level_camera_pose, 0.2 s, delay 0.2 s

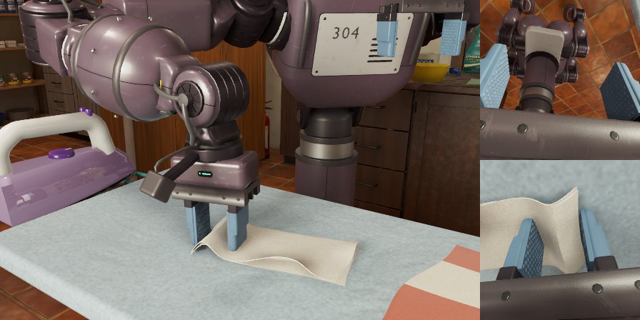R -29 252 495, 3 100 -2, -93 3 37, 40. L 271 40 684, 0 100 0, -99 0 -16, 94. Camera 1145, 0 30 95, 100 1 0
R493563374503600498407503537040 L568510421500600500401500484094

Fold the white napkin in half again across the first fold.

R494564373504600498407505537026
